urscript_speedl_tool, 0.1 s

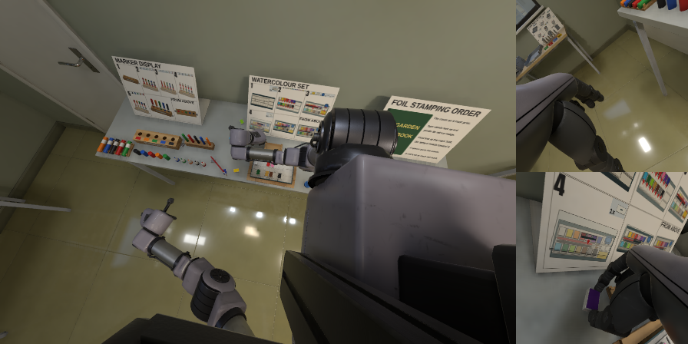R -12 846 456, -2 100 4, 80 -1 60, 13, tips 14 27 124, 22 66 125, 5 44 70, -11 40 61, -27 38 55. L -449 828 60, 0 100 0, 98 0 -19, 96, tips 15 12 123, 26 -105 124, 5 -106 125, -16 -106 122, -40 -102 103. Base. Camera 888, 0 95 31, 100 0 0

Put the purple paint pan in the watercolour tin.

speedl(in_tool([-0.197, 0.007, -0.046, -0.01, 0.31, -0.64]), a=5) # right
rq_move(255) # right
set_thumb([0.000, 0.000, 0.000]) # right
set_index([0.000, 0.000, 0.000]) # right
set_middle([0.000, 0.001, -0.014]) # right
set_ring([0.000, 0.000, 0.000]) # right
set_little([0.000, 0.000, 0.000]) # right
speedl(in_tool([0.000, 0.000, 0.000, 0.00, 0.00, 0.00]), a=5) # left
rq_move(0) # left
set_thumb([0.000, 0.000, 0.000]) # left
set_index([0.000, 0.000, 0.000]) # left
set_middle([0.000, 0.000, 0.000]) # left
set_ring([0.000, 0.000, 0.000]) # left
set_little([0.000, 0.000, 0.000]) # left
set_base([0.000, 0.000, 0.00])
